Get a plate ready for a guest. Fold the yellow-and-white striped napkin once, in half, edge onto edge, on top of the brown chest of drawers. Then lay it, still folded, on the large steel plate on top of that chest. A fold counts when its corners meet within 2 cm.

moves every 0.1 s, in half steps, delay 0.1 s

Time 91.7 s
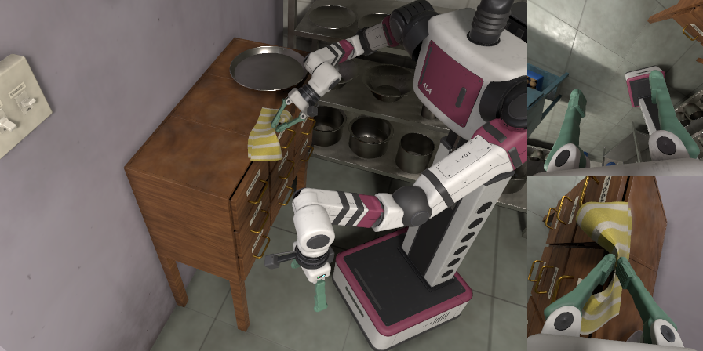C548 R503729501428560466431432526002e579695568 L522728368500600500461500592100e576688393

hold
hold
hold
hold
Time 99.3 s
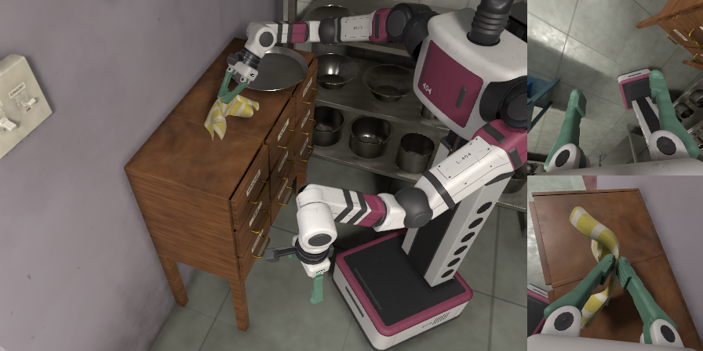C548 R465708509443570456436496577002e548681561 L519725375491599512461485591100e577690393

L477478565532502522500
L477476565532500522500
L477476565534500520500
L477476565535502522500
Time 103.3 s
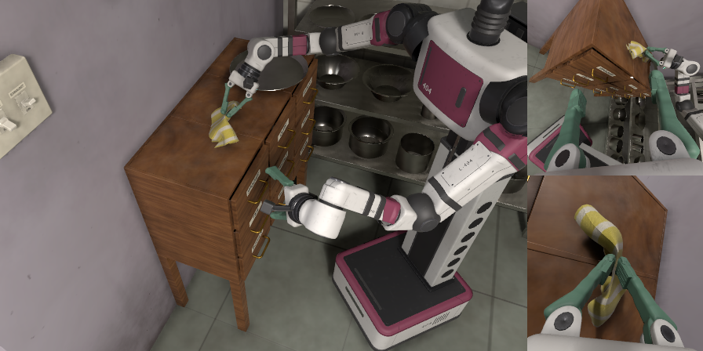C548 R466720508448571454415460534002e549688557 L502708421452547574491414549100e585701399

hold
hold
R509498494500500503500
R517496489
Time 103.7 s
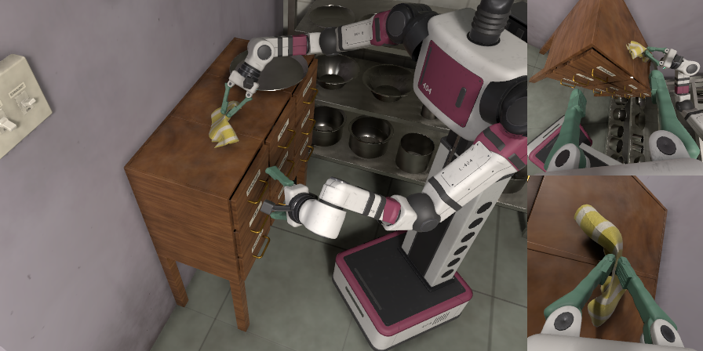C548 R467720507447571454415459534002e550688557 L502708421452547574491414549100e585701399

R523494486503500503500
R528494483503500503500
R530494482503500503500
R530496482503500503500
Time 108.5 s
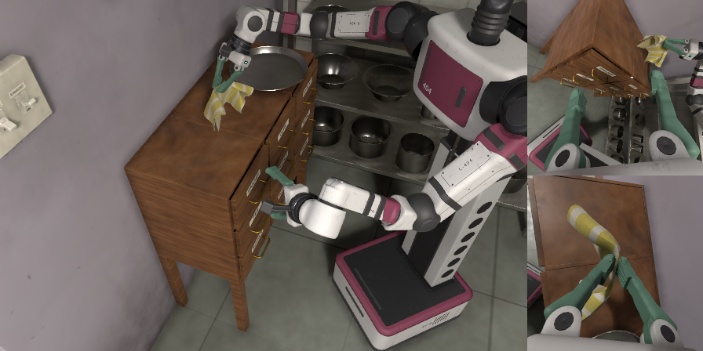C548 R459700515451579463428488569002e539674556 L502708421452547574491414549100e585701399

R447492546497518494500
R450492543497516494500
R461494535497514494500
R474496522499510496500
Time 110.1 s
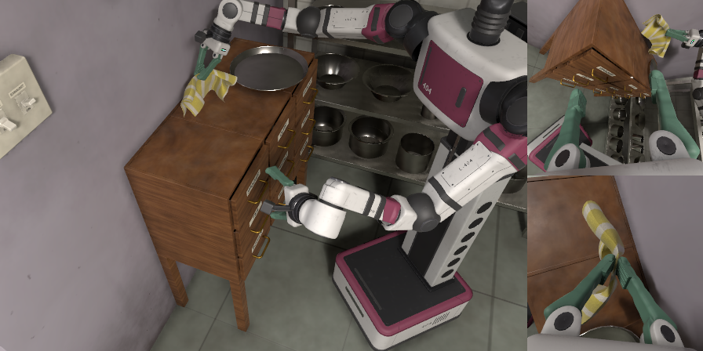C548 R447698526451581467438495578002e531667549 L502708421452547574491414549100e585701399

hold
hold
hold
hold
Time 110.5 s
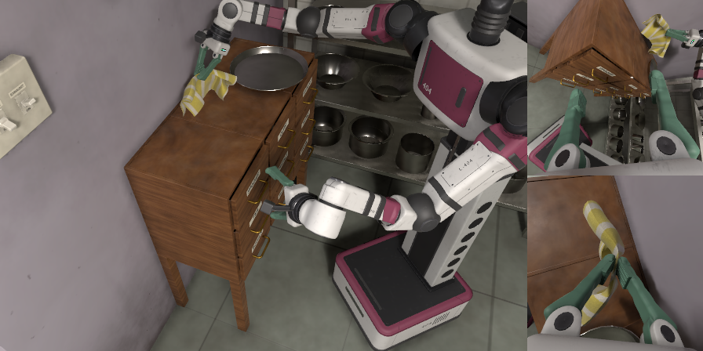C548 R447698526451581467438495578002e531667549 L502708421452547574491414549100e585701399

hold
hold
hold
hold
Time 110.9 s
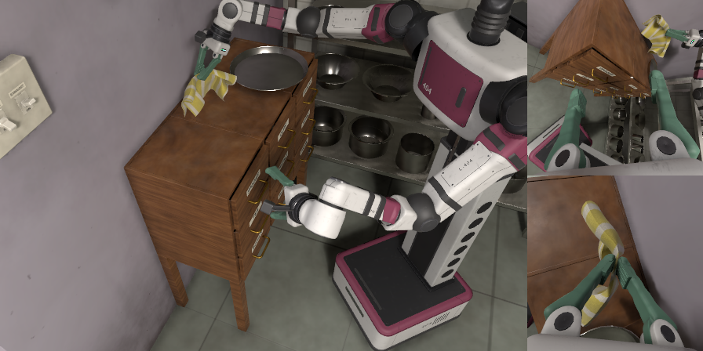C548 R447698526451581467438495578002e531667549 L502708421452547574491414549100e585701399

R500510500
R499520501
R497530503499500501500
R497538503
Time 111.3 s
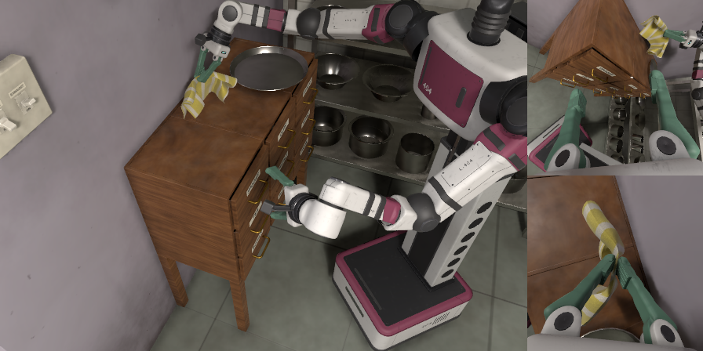C548 R446702526451581467438495578002e532669548 L502708421452547574491413549100e585701399

R499536496499500501500
R503530489500500503500
R509520480
R514510475500500503500
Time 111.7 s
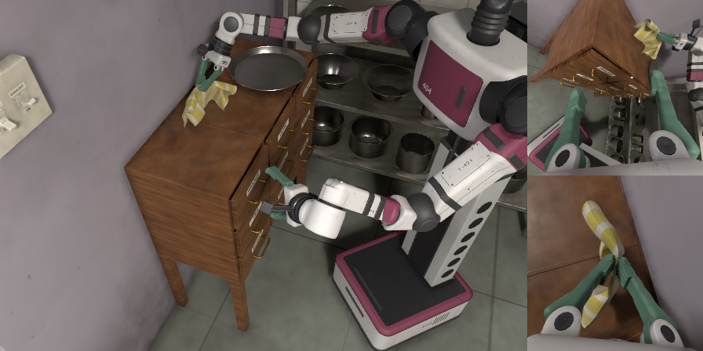C548 R447709524450580467438494578002e533673548 L502708421452547574491414549100e585701399

R516506473503500503500
R514506472
R514506472501500501500
R514506472501500501500
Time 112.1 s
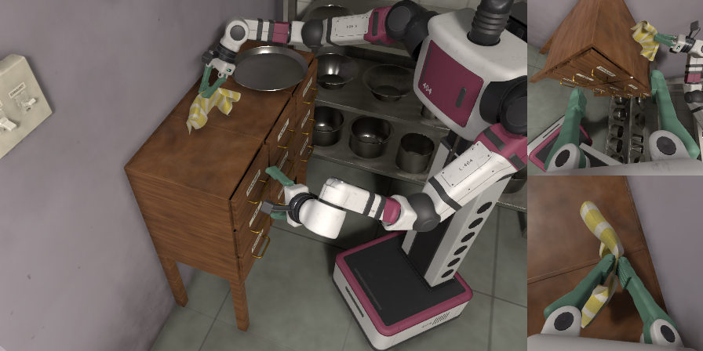C548 R450710518448579468438491578002e536677549 L502708421452547574491413549100e585701399

R514506472501500501500
R516506473501500501500
R516504470500500503500
R514506472503500503500
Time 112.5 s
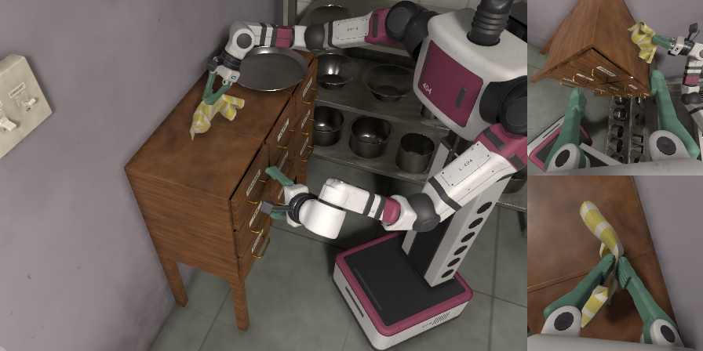C548 R453712511447579469439489578002e537681549 L502708421452547574491414549100e585701399

R514506472
R514506472501500501500
R513504476
R512504480501498501500
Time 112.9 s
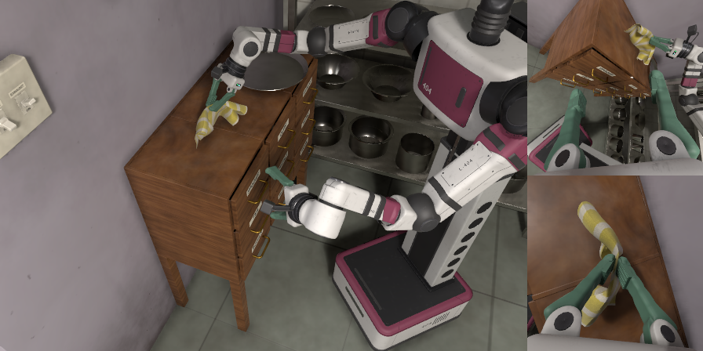C548 R456713505445578470439487578002e538684548 L502708421452547574491414549100e585701399

hold
R501500499
hold
hold
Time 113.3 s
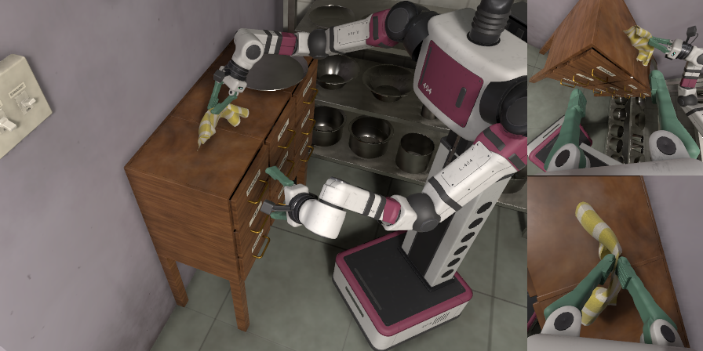C548 R457713504445578470438486577002e539684547 L502708421452547574491414549100e585701399

hold
hold
hold
hold
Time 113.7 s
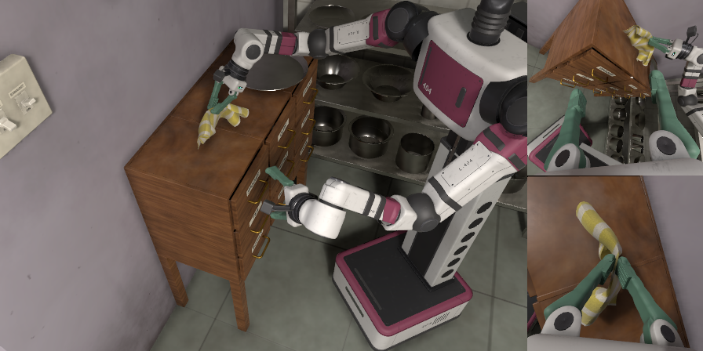C548 R457713504445578470438486577002e539684547 L502708421452547574491413549100e585701399

R507504493501500501500
R513508487
R519512485503500503500
R520512483504498501500
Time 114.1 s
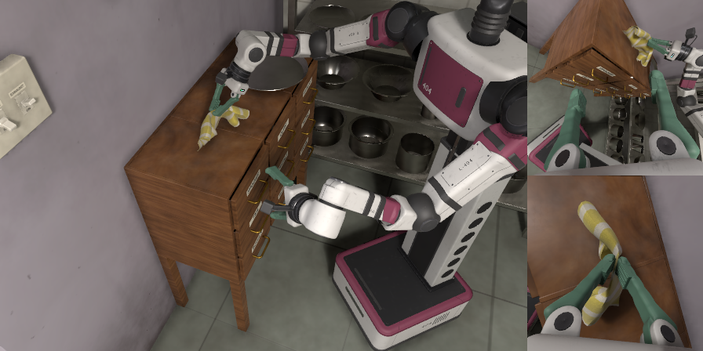C548 R459714502445578471438485577002e539685547 L502708421452547574491414549100e585701399

R521514482503498500500
R520514480503498500500
R519514482504498501500
R520512483504498501500
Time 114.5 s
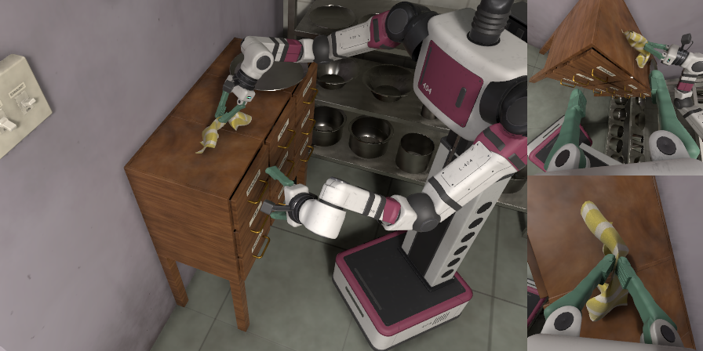C548 R464718498444578473437481576002e542690546 L502708421452547574491414549100e585701399

R520512483504498501500
R521512482504498501500
R521512482503498500500
R521510482503498500500
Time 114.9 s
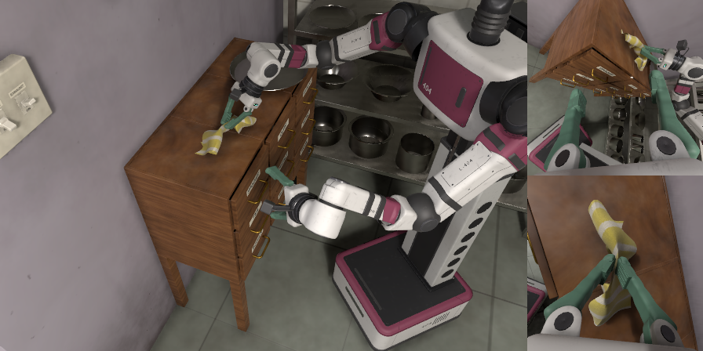C548 R468721494443578474437479574002e544694545 L502708421452547574491414549100e585701399

R521510482504498501500
R521510482
R521510482501498501500
R521510482504496501500
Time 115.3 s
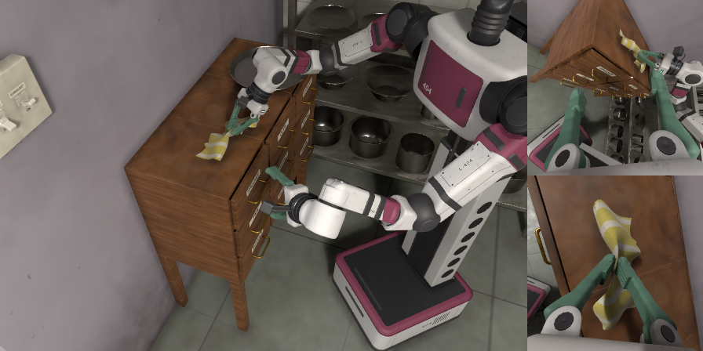C548 R473723490443578475436476573002e547697543 L502708421452547574491414549100e585701399

R520508483
R516506487
R509504492
R503502497
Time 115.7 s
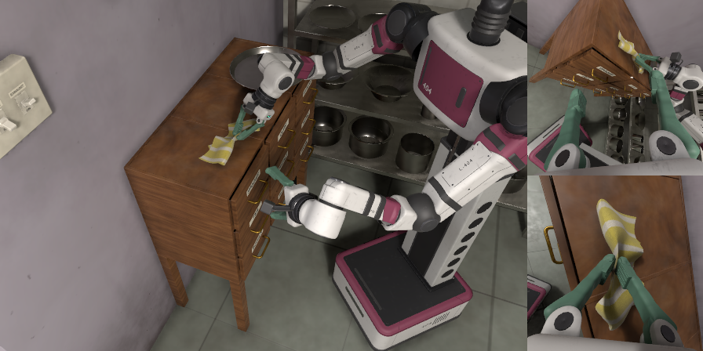C548 R476724487443578476435475572002e548700541 L502708421452547574491413549100e585701399

hold
R499500501501500501500
hold
hold
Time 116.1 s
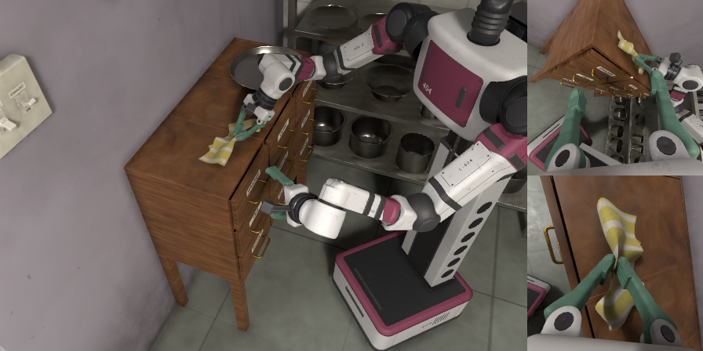C548 R476725487443578476435474572002e548700541 L502708421452547574491414549100e585701399

hold
R499488501499502499500
R497474503496506496500
R496462507494508494500
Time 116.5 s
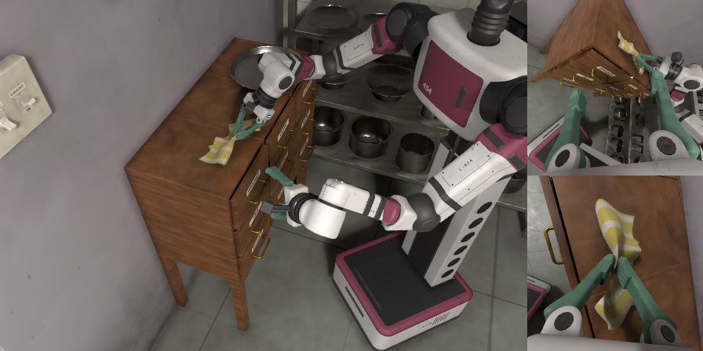C548 R476722488443579476436476573002e547698541 L502708421452547574491413549100e585701399

R494454508494510494500
R493450507493512493500
R493448507493512493500
R493450510493510493500
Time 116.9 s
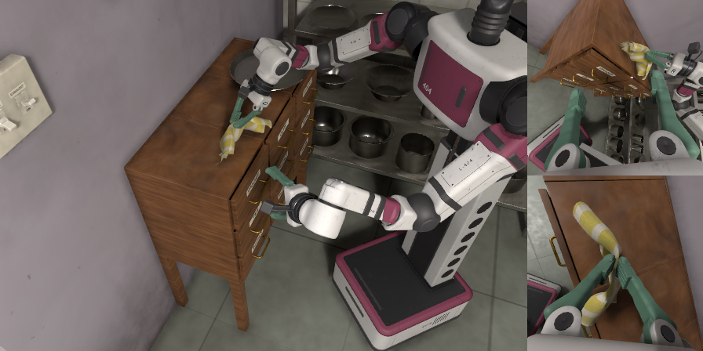C548 R475711489445580477442483579002e541691543 L502708421452547574491413549100e585701399

R493452513492512494500
R491460517490518493500
R493470521487522493500
R494482520486526494500
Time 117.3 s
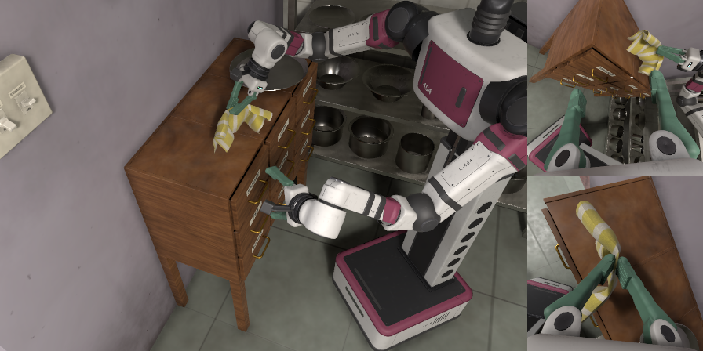C548 R473702493447582477452493587002e538684546 L502708421452547574491413549100e585701399

R494488520484530496500
R494492523484532496500
R496494524484532496500
R495496527483532494500
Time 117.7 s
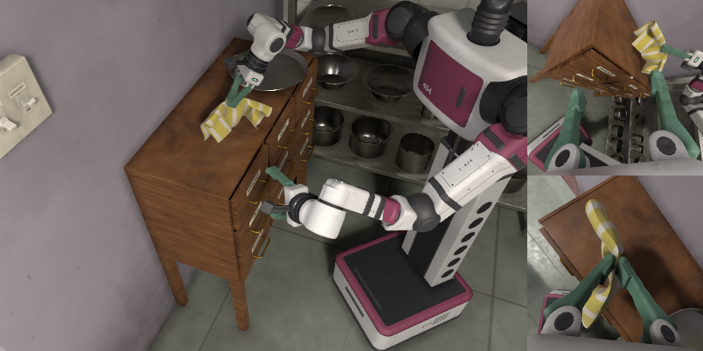C548 R472700498445581480473505596002e538681549 L502708421452547574491413549100e585701399

R495496527483532494500
R495496527483532494500
R497496525484532496500
R497494525486532494500
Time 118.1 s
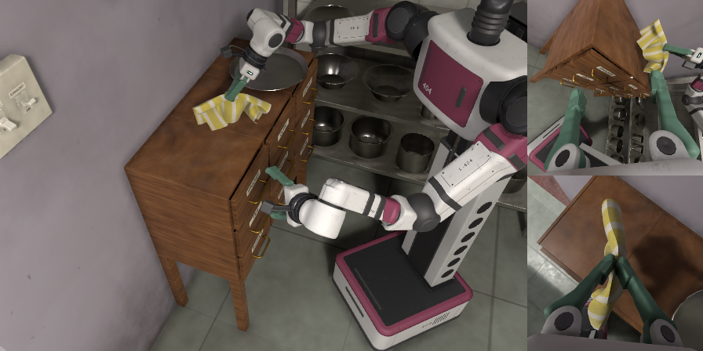C548 R471700504444581483498519598002e539679553 L502708421452547574491413549100e585701399

R494494525485532493500
R494494525483532494500
R496496524484532496500
R498498521487526496500
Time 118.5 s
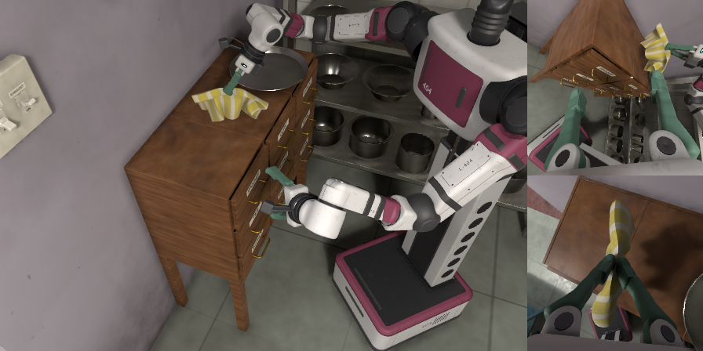C548 R469699509444582487523530592002e540676555 L502708421452547574491413549100e585701399

R497498517492520497500
R499498507496510499500
hold
R500498500
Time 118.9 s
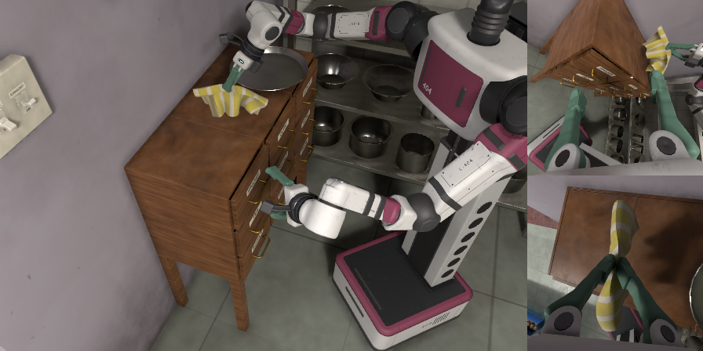C548 R469698512445582488532534589002e540675556 L502708421452547574491414549100e585701399

hold
hold
hold
hold
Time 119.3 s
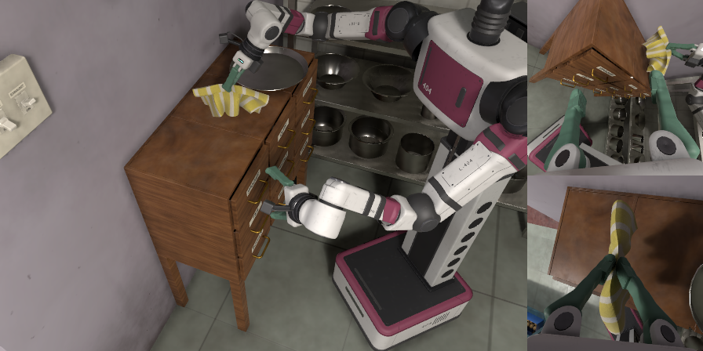C548 R469698512445582488532534589002e540675556 L502708421452547574491414549100e585701399

hold
hold
hold
hold
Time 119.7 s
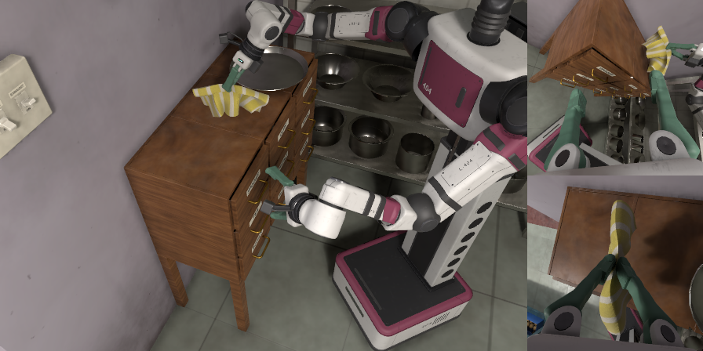C548 R469698512445582488531534589002e540675556 L502708421452547574491413549100e585701399

hold
hold
R496502487500502500500
R492506474
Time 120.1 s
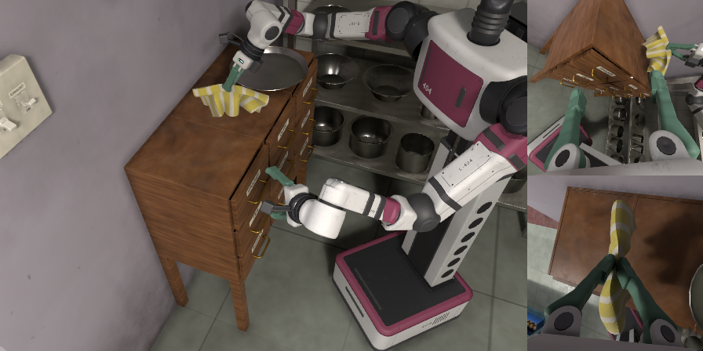C548 R469698511445582489532534589002e539676555 L502708421452547574491414549100e585701399

R486508463500504500500
R482510456500504500500
R482514453500504500500
R485516456499504501500
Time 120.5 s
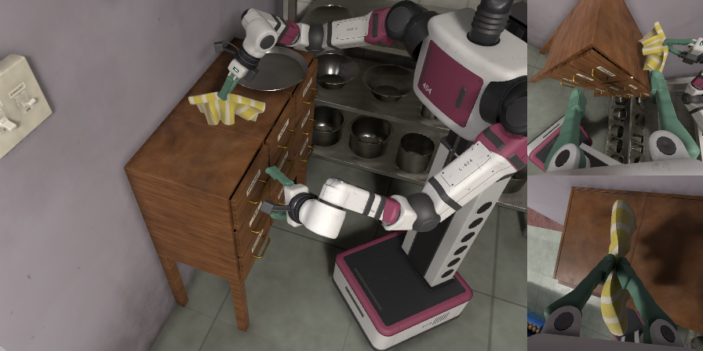C548 R465700503445583490534534588002e536679548 L502708421452547574491414549100e585701399

R488520462499504501500
R492524472
R497526491499502501500
R506528514497502503500
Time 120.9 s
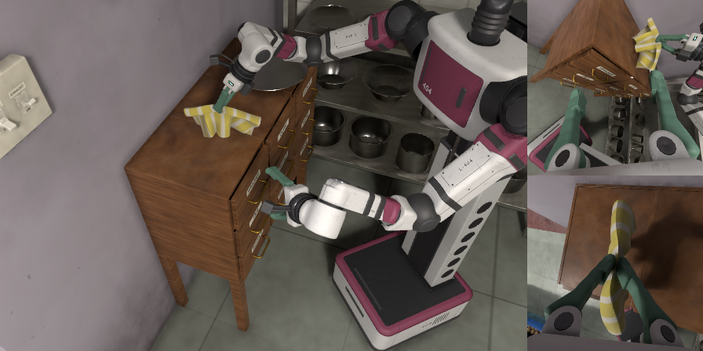C548 R463705495444582491536534587002e534684538 L502708421452547574491414549100e585701399

R511524528496500501500
R514520537496500501500
R514518537496500501500
R514518537496500501500
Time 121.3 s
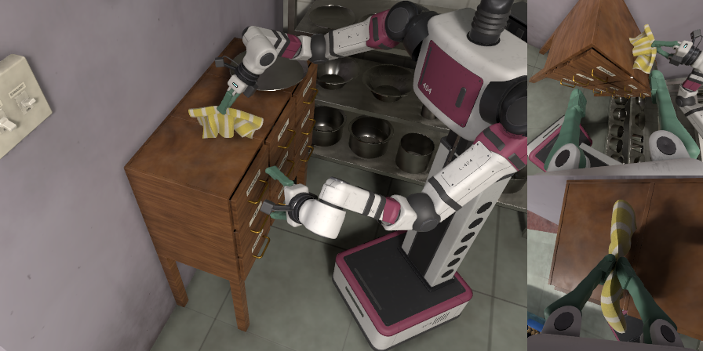C548 R466711503443581489536537586002e540686547 L502708421452547574491414549100e585701399

R512518538496500501500
R512518538496500501500
R514518537496500501500
R514518537496500501500
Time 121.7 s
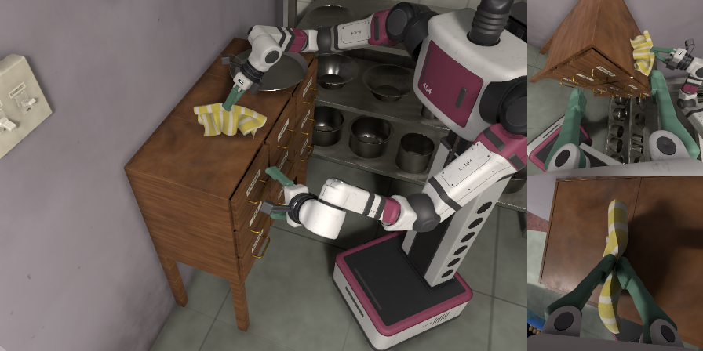C548 R468715511442580486536540584002e546685556 L502708421452547574491413549100e585701399

R512516538496500501500
R511516537494500503500
R512516535494500503500
R512516535496500501500
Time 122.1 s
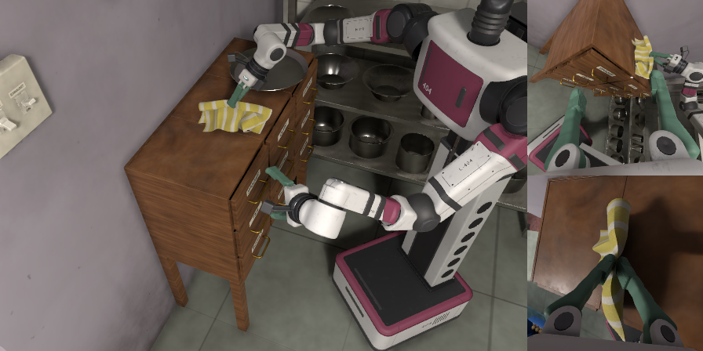C548 R471719519441579483535544583002e552682563 L502708421452547574491413549100e585701399

R511514534494500503500
R511514534494500503500
R512514535493500501500
R512514535493500501500
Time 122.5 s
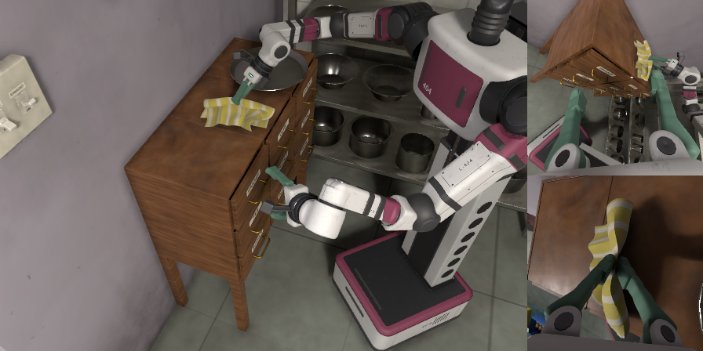C548 R474722527440577479534548581002e558679569 L502708421452547574491413549100e585701399

R512514533494500503500
R512514533496498501500
R511512528496498501500
R508508523496500501500
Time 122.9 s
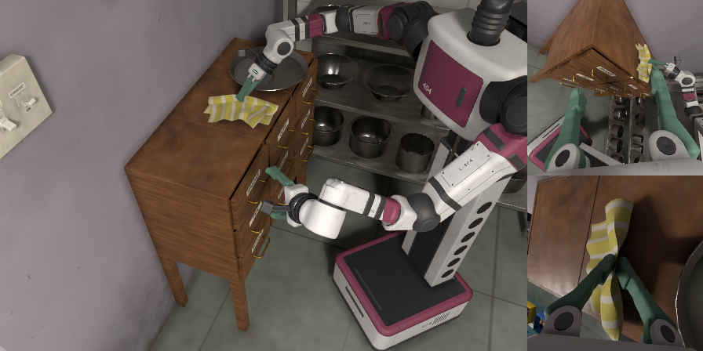C548 R476725534439576476533551579002e562677573 L502708421452547574491413549100e585701399

R504506513
R501502504
hold
hold
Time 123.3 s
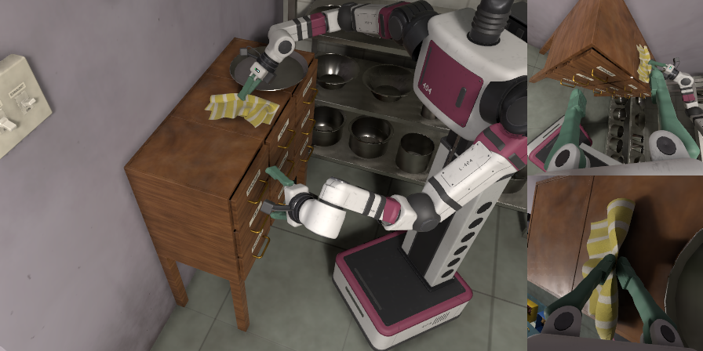C548 R477726536439575475533553578002e564677574 L502708421452547574491414549100e585701399

hold
hold
hold
R497488494
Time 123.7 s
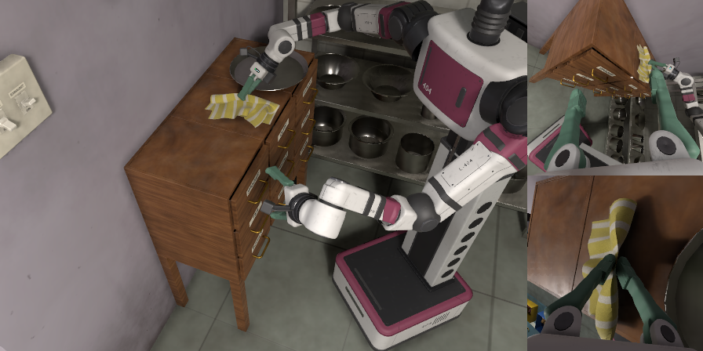C548 R477726536439575475533553578002e564677574 L502708421452547574491414549100e585701399

R494474486
R492460480504498499500
R490450476506496500500
R489444472504496499500
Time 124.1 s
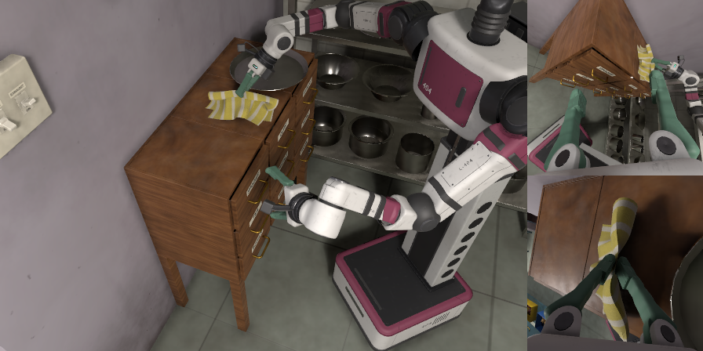C548 R475718532439576476532551580002e561672574 L502708421452547574491414549100e585701399

R489444472504496499500
R489446472
R488448470503498500500
R486458457504494499500
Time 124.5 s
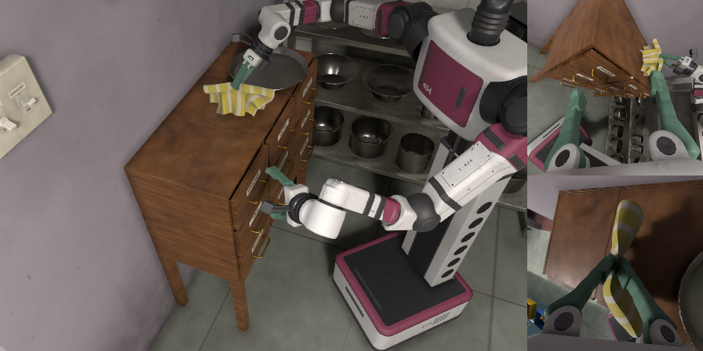C548 R472706526440577477530548582002e554668572 L502708421452547574491414549100e585701399

R484472443503492500500
R480486430501492501500
R478494423500490500500
R478498423500490500500
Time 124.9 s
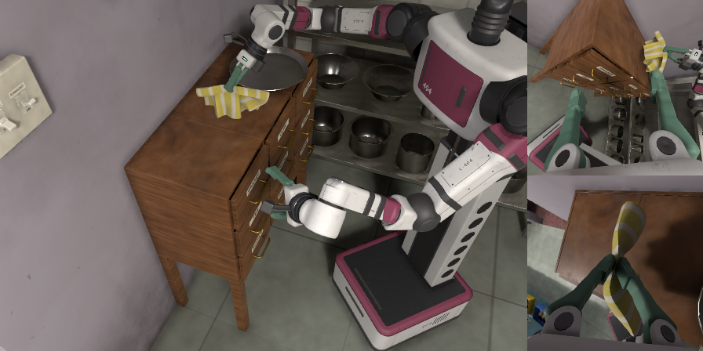C548 R469702513442577475526547585002e548673565 L502708421452547574491414550100e585701399

R480498422500490500500
R480496422500490500500
R480496422499490501500
R480498422499488501500
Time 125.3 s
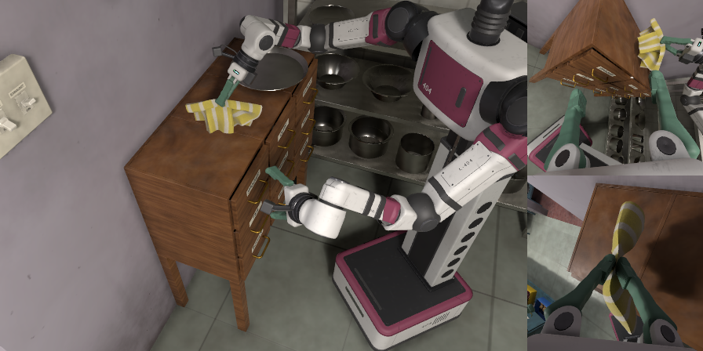C548 R463701494444577470518547586002e536682546 L502708421452547574491414550100e585701399

R481498423500488500500
R481500426500490500500
R485504433499492501500
R492510446
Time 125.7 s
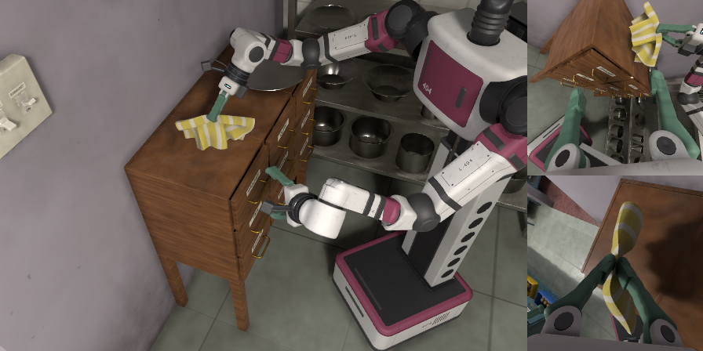C548 R459702477447578465511547588002e531684531 L502708421452547574491414549100e585701399

R496518462
R500526483
R501530501
R500528520
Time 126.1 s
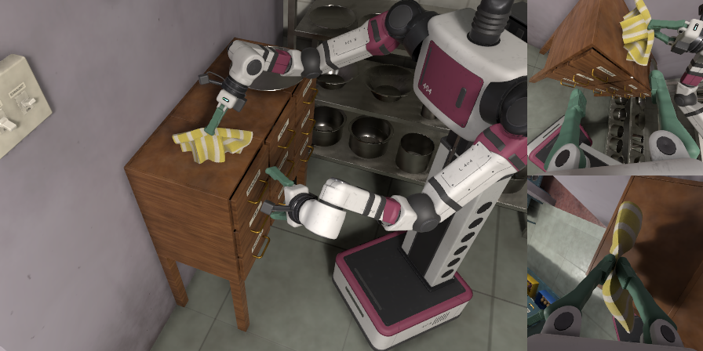C548 R459707473447577465511547588002e532688526 L502708421452547574491413549100e585701399

R500524534497498500500
R500520542
R500518542497500500500
R500518540
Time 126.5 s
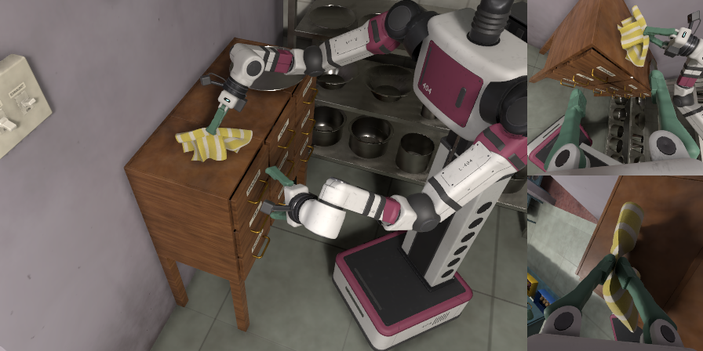C548 R459712480447577464510548587002e534689531 L502708421452547574491413549100e585701399

R498520538
R500520540499500501500
R500518540
R500518540497500500500
